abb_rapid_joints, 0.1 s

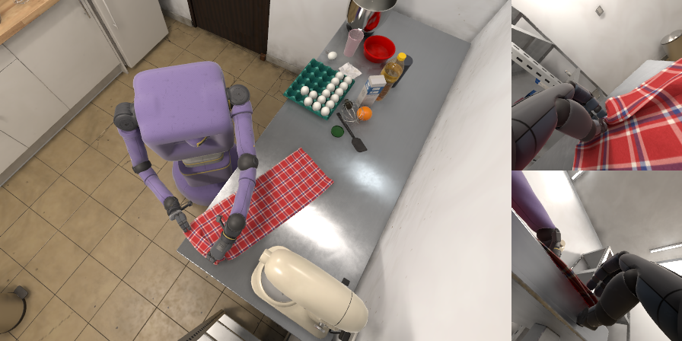R joints 29 11 -30 95 37 25 -23, 625 -79 915, 93 36 0, 0 -1 100, 30, tips 17 0 105, 26 46 106, 7 46 106. L joints 85 0 -35 41 57 -57 -27, 765 23 921, 21 -20 -96, -65 70 -30, 0, tips 16 -31 106, 26 -45 106, 7 -45 106. Torso joints 218. Camera 917 150 2161, -37 9 -92, 21 98 1
T_ROB_R: MoveAbsJ [28.9,10.7,-29.9,94.6,37.4,25.3,-23.4], vmax, fine, tool0;
T_ROB_R: g_MoveTo 30.2;
T_ROB_R: Set_thumb [16.6,0.1,105.2];
T_ROB_R: Set_index [26.3,46.0,106.3];
T_ROB_R: Set_middle [7.2,46.0,106.3];
T_ROB_L: MoveAbsJ [85.3,-0.1,-35.4,41.5,57.0,-57.1,-26.8], vmax, fine, tool0;
T_ROB_L: g_MoveTo 0.0;
T_ROB_L: Set_thumb [16.3,-30.6,105.6];
T_ROB_L: Set_index [26.3,-45.1,106.1];
T_ROB_L: Set_middle [7.2,-45.1,106.1];
Set_torso [218.1];

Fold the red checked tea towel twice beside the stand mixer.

T_ROB_R: MoveAbsJ [28.9,10.6,-30.0,94.5,37.4,25.5,-23.3], vmax, fine, tool0;
T_ROB_R: g_MoveTo 14.8;
T_ROB_R: Set_thumb [17.0,17.8,104.7];
T_ROB_R: Set_index [26.3,39.6,102.3];
T_ROB_R: Set_middle [7.2,43.1,104.3];
T_ROB_L: Set_thumb [21.2,-65.1,86.2];
T_ROB_L: Set_index [26.3,-24.3,91.8];
T_ROB_L: Set_middle [7.2,-33.3,99.8];
